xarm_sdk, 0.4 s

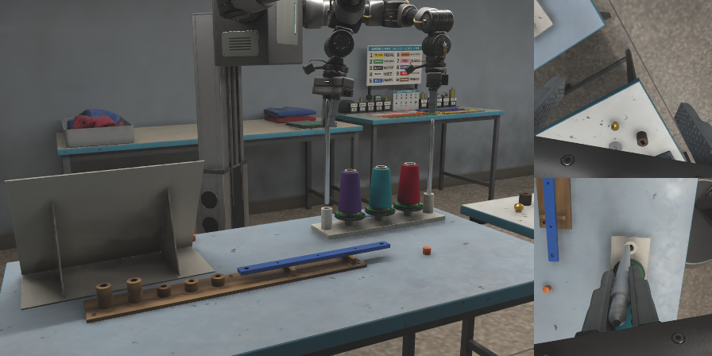R 321 -228 323, -10 -17 -98, -85 52 0, 13. L 573 264 322, 0 0 -100, 0 100 0, 110. Camera 649 -1589 485, -34 91 -22, 94 35 -2
right.set_servo_cartesian([320.9, -227.9, 323.5, -179.8, -11.3, -121.3])
right.set_gripper_position(101)
left.set_servo_cartesian([572.8, 264.1, 321.9, -180.0, -0.1, -180.0])
left.set_gripper_position(850)

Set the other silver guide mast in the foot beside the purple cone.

right.set_servo_cartesian([317.1, -222.4, 321.2, -180.0, -11.3, -121.3])
right.set_gripper_position(2)
left.set_servo_cartesian([573.2, 263.1, 322.9, -180.0, -0.1, -179.9])
